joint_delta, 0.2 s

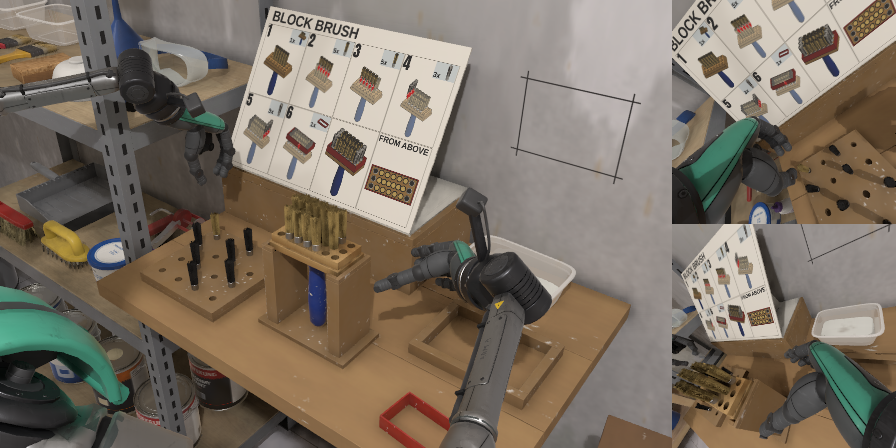R joints 57 47 -44 76 -71 55 -157, 615 -165 146, -19 86 -47, 98 13 -17, 96, tips 15 -12 123, 21 106 124, 4 106 125, -12 107 122, -28 104 102. L joints 90 52 -78 93 61 -69 43, 625 233 165, -1 0 -100, -100 -1 1, 26, tips 15 -26 124, 23 -67 125, 6 -67 125, -10 -41 66, -21 -39 59. Torso joints 229. Base. Camera -27 -575 692, 66 54 -53, 63 -78 -1

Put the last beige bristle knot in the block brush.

R499499500498501500498500t500500500i500500500m500500500r500500500l500500500 L469505478472483560489501t500500500i500500500m500500500r500500500l500500500 T501 B500500500
